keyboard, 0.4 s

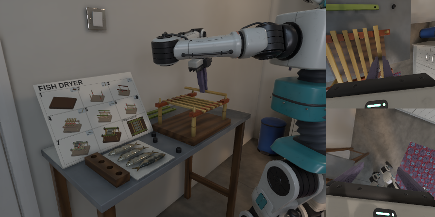R 733 148 1106, 0 100 0, 82 0 -57, 128. L 198 233 1027, 20 95 22, 64 -30 70, 14. Base. Camera 412, 0 31 95, 100 0 0

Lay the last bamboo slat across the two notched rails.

L> a2 f16 s1 x14
